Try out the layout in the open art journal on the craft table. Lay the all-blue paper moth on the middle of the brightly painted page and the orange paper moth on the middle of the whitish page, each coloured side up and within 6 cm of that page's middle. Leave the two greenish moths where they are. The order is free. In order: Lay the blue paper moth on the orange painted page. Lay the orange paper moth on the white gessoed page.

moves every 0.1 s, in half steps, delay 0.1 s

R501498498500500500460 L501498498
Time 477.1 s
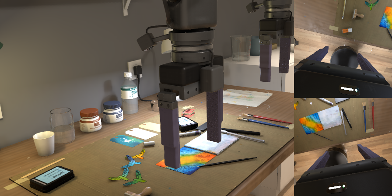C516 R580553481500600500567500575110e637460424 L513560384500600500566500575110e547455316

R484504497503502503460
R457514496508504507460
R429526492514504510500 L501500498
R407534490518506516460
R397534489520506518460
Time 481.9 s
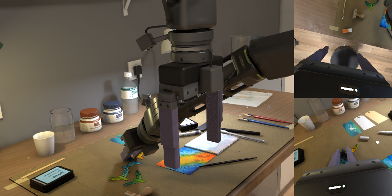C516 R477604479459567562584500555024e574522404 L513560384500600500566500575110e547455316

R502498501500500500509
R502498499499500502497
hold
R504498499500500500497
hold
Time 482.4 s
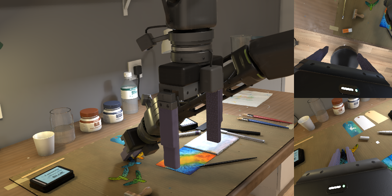C516 R477604479459567562584500555023e574521404 L513560384500600500566500575110e547454316

R502498501500500500497
R502498501500500500497
hold
R502498499
R502498499500500500497
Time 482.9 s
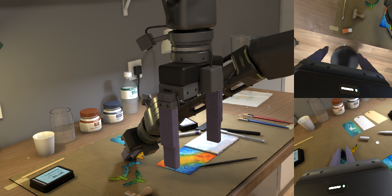C516 R477604480459567562584500555018e574522404 L513560384500600500566500575110e547454316

hold
hold
R502498499500500500496
R502498499500500500509
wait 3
R502498501499500502497
R502498501499500502496
R504498499500500500509
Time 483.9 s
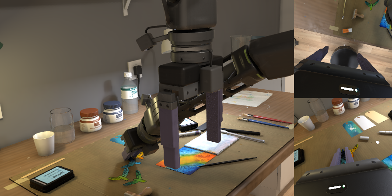C516 R477604480459567562584500555016e574521404 L513560384500600500566500575110e547454316

hold
R502498499500500500497
R502494501
R504478499
R506462500
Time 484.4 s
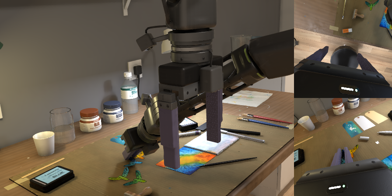C516 R478603480459567562584500555013e574521404 L513560384500600500566500575110e547455316

R515462498
R525474501
R519486499500500500496
R509494498500500500509
hold
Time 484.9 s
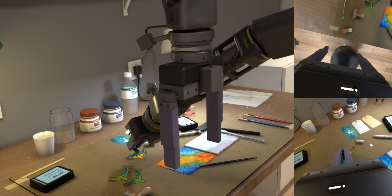C516 R481596479459567562583500555012e574511401 L513560384500600500566500575110e547454316

R502498501
hold
hold
hold
R529498500
R558498500
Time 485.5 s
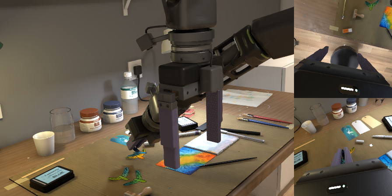C516 R482596480459567562584500555013e574508400 L513560384500600500566500575110e547455316

R582498499500498500500
R600500500
R608500502
R606504502
R589514503
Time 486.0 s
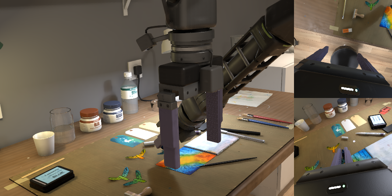C516 R506596480458567562583500556013e574499382 L513560384500600500566500575110e547455316

R568524503
R537530500
R513528499
R502518499
Re497514495
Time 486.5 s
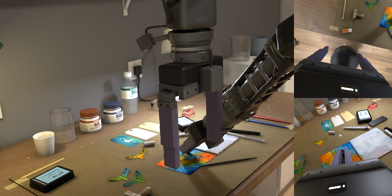C516 R518603480459567562583500555013e573505377 L513560384500600500566500575110e547455316

hold
R502498501
R502498501500500500514
R502498501500500500511
hold
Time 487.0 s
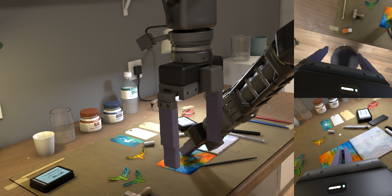C516 R518603480459567562583500555013e572506376 L513560384500600500566500575110e547455316

hold
hold
hold
hold
hold
R501474498
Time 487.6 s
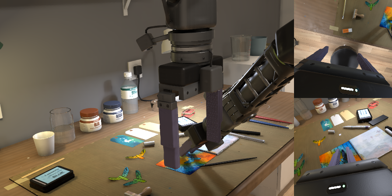C516 R518603480459567562583500555024e572506377 L513560384500600500566500575110e547455316

R492452498500498500500
R468452497499486498500
R442468500497474497500
R427484500497468497500
R426496497497468497500
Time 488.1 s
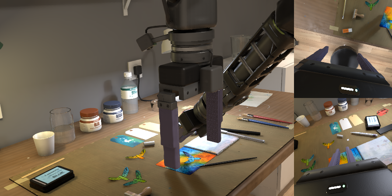C516 R509594480452568555575499566024e576496384 L513560384500600500566500575110e547455316

R442498498497474497500e518490580
R459498498496480499500
R468500497498484499500
R470502495498486499500e523502563
R463498498498484499500e515514550
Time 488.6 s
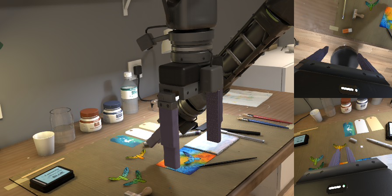C516 R494595479444571542559499581024e582493407 L513560384500600500566500575110e547454316

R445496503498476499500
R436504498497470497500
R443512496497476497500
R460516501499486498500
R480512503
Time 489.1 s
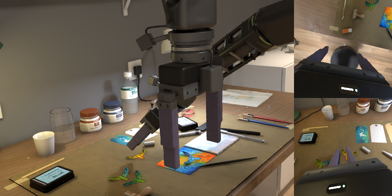C516 R479597480439574529542500591024e577509409 L513560384500600500566500575110e547454316

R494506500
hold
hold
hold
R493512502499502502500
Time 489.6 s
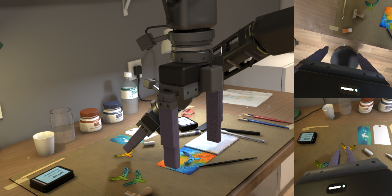C516 R478598480438573528541500591024e577511409 L513560384500600500566500575110e547454316

R486526504
R491530504
R496520501
R504508493
R511500484
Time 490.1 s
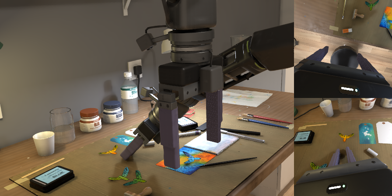C516 R476604481438573529542500591024e577519411 L513560384500600500566500575110e547454316

R517500478
R521500477
R526500474
R529500473
R531500473
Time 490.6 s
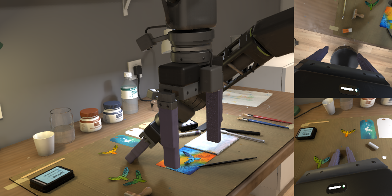C516 R480604475437572529542500591024e577510409 L513560384500600500566500575110e547454316

R530496475499502498500e514460508
R522476490499506498500
R512458510497510497500
R508460529496520493500
R510474545495528490500
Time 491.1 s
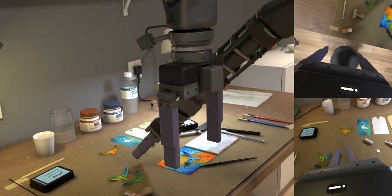C516 R485598475443575533550501586024e577502403 L513560384500600500566500575110e547455316

R509480540494528492500
R508488529496522493500
R504494516499512496500
R500500506
hold
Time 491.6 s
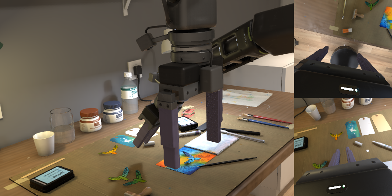C516 R486595482453579539563500578024e574510399 L513560384500600500566500575110e547455316

hold
R502500501
hold
hold
R499496498499500502500
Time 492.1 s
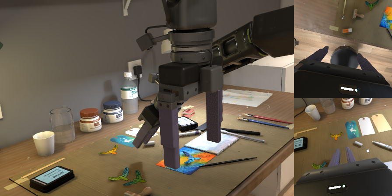C516 R486596482453579539563500578024e574511399 L513560384500600500566500575110e547455316

R491492495501498504500
R481486494502494509500
R469482493502490513500
R460474493505488518500e501500511
R454464493507488521500
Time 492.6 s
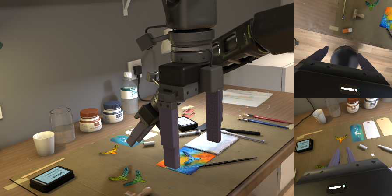C516 R480593481445574537559503581024e574510401 L513560384500600500566500575110e547455316

R451456496508490521500
R453448503512494524500e506492516
R460444509514496525500e506490514
R466440517515500521500e507492519
R476442524516504517500e507494519
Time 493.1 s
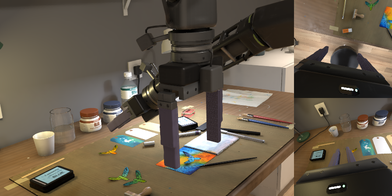C516 R467579482428556541553506585024e576507405 L513560384500600500566500575110e547454316

R486446527515508515500e509492519
R496454528512510508500e508492521
R504462528510512503500e509492519
R508472521504512499500e510492517
R515482515502510494500e510490515
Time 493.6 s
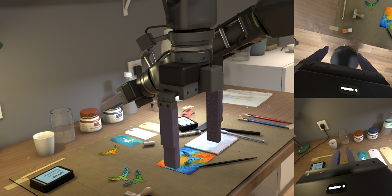C516 R465568490429547553561502580024e579504409 L513560384500600500566500575110e547454316

R515488506498506491500e511490514
R513494499496504491500
R510498495494502492500
R509498492494500492500e507496512
R509498490494498492500e506496508
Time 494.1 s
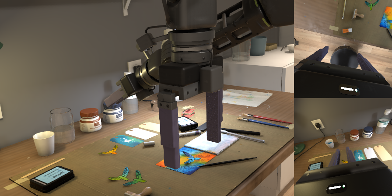C516 R468566490435554553563500577024e581501412 L513560384500600500566500575110e547454316

R505498489495498494500
R504500493
R502498494498500499500
hold
hold
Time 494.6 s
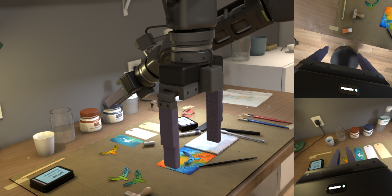C516 R468567488436557551563500578024e581500413 L513560384500600500566500575110e547455316

hold
R502502501 L502502499
R502514501e499518502 L502514499e499514502
R502528499e499532502 L502528501e499532502
R502540499e499544502 L502540501e498542501
R502548499e498548501 L502550499e496544505
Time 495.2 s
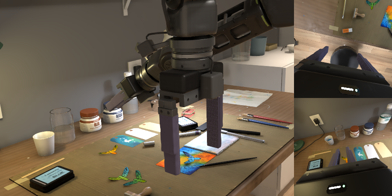C516 R468572488436558551563500578024e581506413 L513565384500600500566500575110e547460316

R502544499e498546501 L502546499e497542503
R504540501e499544502 L502540501e499542504
R502538499e499544502 L502538499e499542502
R502538499e499544502 L502538499e500542500
R502538499e499544502 L500538500e499542502
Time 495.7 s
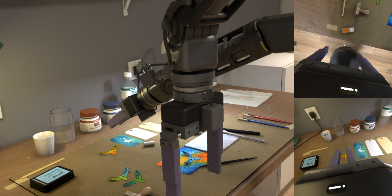C516 R468583488436557551563500578024e581516413 L513577384500600500566500575110e546469316

R502536499e499544502 L502538501e499542502
R502540499e499546502 L502540499e499542502
R502538499e499544502 L501538498e499542502
R502530499e501540502 L502530501e501540498
R502516501e501528502 L502518501e501530496
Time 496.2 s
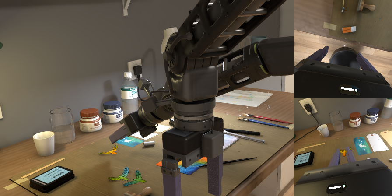C516 R468594488436558551563500578024e581527413 L513588384500600500566500575110e546481316

hold
hold
hold
hold
hold
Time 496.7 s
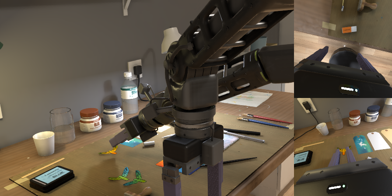C516 R468596488436557551563500578024e582530413 L513590384500600500566500575110e547484316

R490510505500498500476
R482520511
R483524514
R490516507
R497512503 L502498499
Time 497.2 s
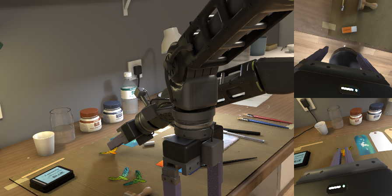C516 R465601491436558551562500578006e580542417 L513590384500600500566500575110e547484316

R499510502
R500508500
R502510499
R502504499
hold
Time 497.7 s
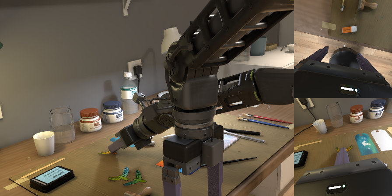C516 R464604491436557551562500578000e580545417 L513590384500600500566500575110e547484316

hold
hold
R502502499
R505502497
R510502495
R512502493
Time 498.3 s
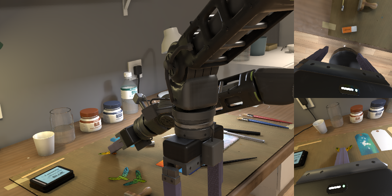C516 R464604491436557551562500578000e580545417 L513590384500600500566500575110e547484316

R511502491
R508502494
hold
hold
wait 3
R500490500502500501500e496502493
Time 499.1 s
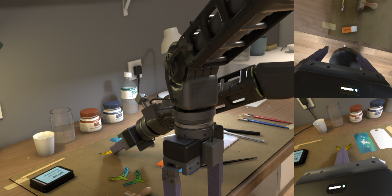C516 R466604490436557551562500578000e580540416 L513590384500600500566500575110e547484316

R496480505501498502500e499504498
R482482511504492507500
R473494521507488510500
R472502519507488510500
R484502518506492508500
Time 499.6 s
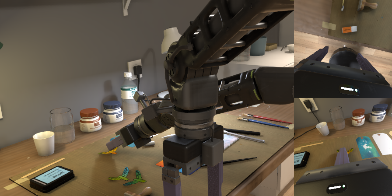C516 R461602493430552549557500582000e581552419 L513590384500600500566500575110e547484316

R499506512505496506500e503576503
R505510506e504544495
R504506501e501512496
R502502499e501488502
R502500494e502464507
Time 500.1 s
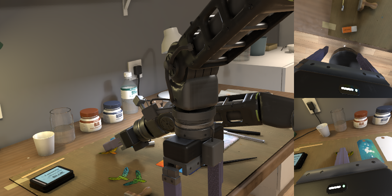C516 R459604495427548548555500584000e582561420 L513590384500600500566500575110e547485316

R505500491
R509502484
R515502484
R515502490
hold
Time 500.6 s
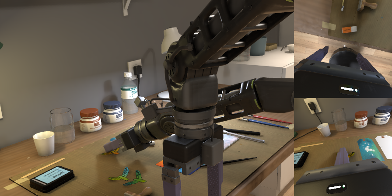C516 R460604494427548548555500584000e581549420 L513590384500600500566500575110e547485315

hold
R509502496497502497500
R516502496495502494500
R520502497494500492500
R520502497493500488500
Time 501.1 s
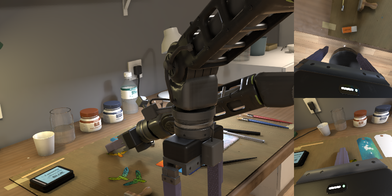C516 R462604493428550548555500583000e582544420 L513590384500600500566500575110e547485315

R519502491492500485500
R519502485490500485500
R519502478489500486500
R519502476491500487500
R520502473492494485500
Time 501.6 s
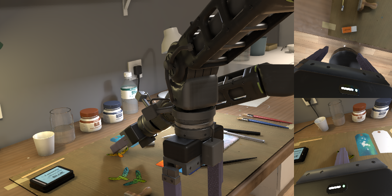C516 R466604491433560544555500583000e583542422 L513590384500600500566500575110e547485315

R520502473491488487500
R524502474492480491500
R526502476497474495500
R525502478499470498500
R525502478500468500500e550496558
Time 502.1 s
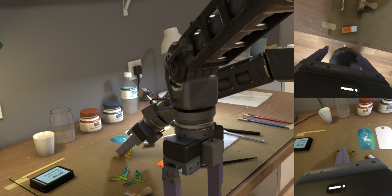C516 R472604484433568530541500591000e591533429 L513590384500600500566500575110e547485315

R527502479500466500500e552506557
R528502481498466499500
R530502484498468499500
R534502485499468498500
R532502489499466498500
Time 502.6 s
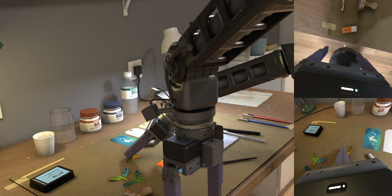C516 R478604479427568509512500599000e604535441 L513590384500600500566500575110e547485316

R529502492498468499500
R529500494500472500500
R522496496500476500524
R515478500
R506458502500504500500
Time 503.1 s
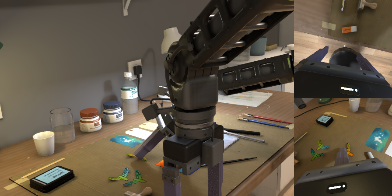C516 R484603477428568490486500599000e608541446 L513590384500600500566500575110e547485316

R503464503499520498500
R503482505497530495500
R502494507497536495500
R502496507499538496500
R504494507499536496500
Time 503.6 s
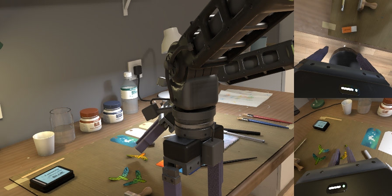C516 R485598479429571506510502599024e608527441 L513590384500600500566500575110e547485316

R504492507497536495500
R505494506498538493500
R505494506500538494500
R507494506500538494500
R507494506497538495500
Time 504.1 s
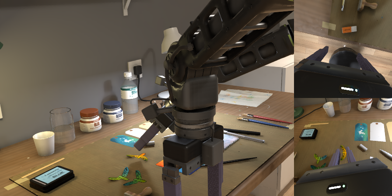C516 R486597481439574528544502590024e599516428 L513590384500600500566500575110e547485316

R507494506497538495500
R507494504498536493500
R507494504500536494500
R507496504500536494500
R506496502499530496500
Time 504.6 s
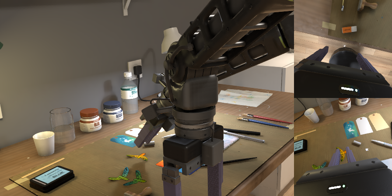C516 R487596482455578544572501570024e589517415 L513590384500600500566500575110e547485316

R504496499499522498500
R504500501
R501504502
hold
hold
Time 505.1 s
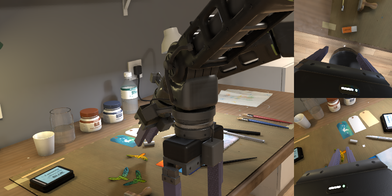C516 R488596483463579549580500560024e586519413 L513590384500600500566500575110e547485316

hold
R500498500502492501500
R498498499501484502500
R496498499501476502500
R494496498503470505500
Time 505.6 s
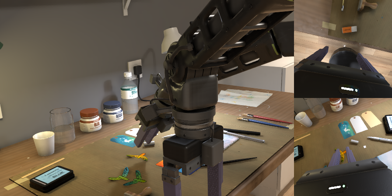C516 R487596483460578547576500564024e588518414 L513590384500600500566500575110e547485316

R494498498503466505500
R494498498503466505500
R495498496500466506500
R495498496500466506500
R495498496503466505500
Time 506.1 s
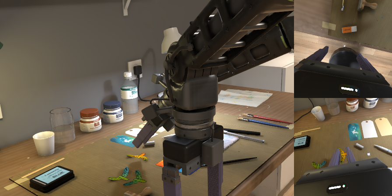C516 R485596482444575534553501585024e596517424 L513590384500600500566500575110e547485316

R495496496503466505500
R495498496503466505500
R497498497502466507500
R497498495500468506500
R497498495501468504500
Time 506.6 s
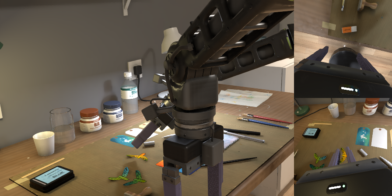C516 R483596482432572516524501597024e604524437 L513590384500600500566500575110e547485316

R497498495503474505500
R499498498501482504500
R499500498499490502500
R496502499
R498500499
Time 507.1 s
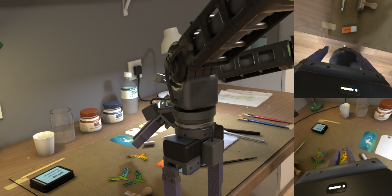C516 R482596481428569502503500600024e606533442 L513590384500600500566500575110e547485316

hold
hold
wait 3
R499498496
hold
hold
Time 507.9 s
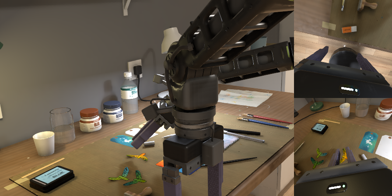C516 R482596481428569502504501600024e605534442 L513590384500600500566500575110e547485316

hold
R489512501
R477526502502498501500
R477526500
R487520501
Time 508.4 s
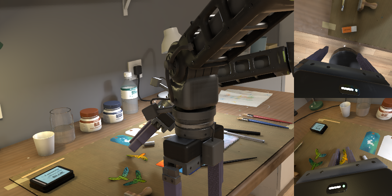C516 R479599481428569502503500600024e602538441 L513590384500600500566500575110e547485316

R496516501500500500500
R498514499
R501508498
hold
hold
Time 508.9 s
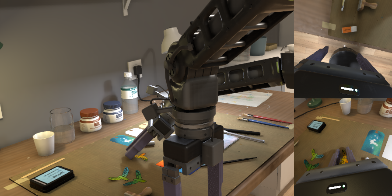C516 R477604482428570502502500600024e599543439 L513590384500600500566500575110e547485316

R502498499500500500497
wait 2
R501498498500500500509
hold
R501498498500500500497
hold
